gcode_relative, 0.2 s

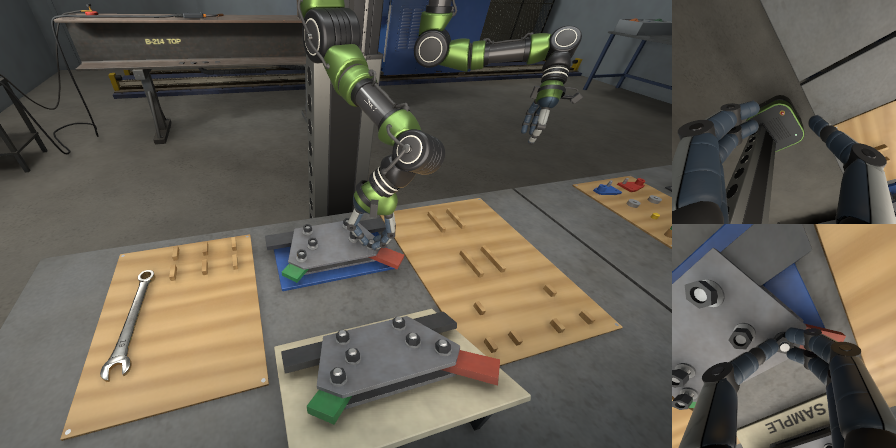R 564 -138 52, 3 3 -100, 45 89 4, 7, tips 0 -15 144, 12 10 145, -12 9 145. L 348 452 164, -1 0 -100, 83 -56 0, 55, tips 0 37 146, 12 -35 146, -12 -36 146. Base. Camera 1048 -387 537, -73 24 -63, 29 96 4

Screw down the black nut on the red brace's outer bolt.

T1 G91 G1 X0.3 Y-0.5 Z-0.2 A0.1 B-0.1 C-22.6 S0.0
T2 G91 G1 X0.0 Y0.0 Z0.0 A0.0 B0.0 C0.0 S55.5
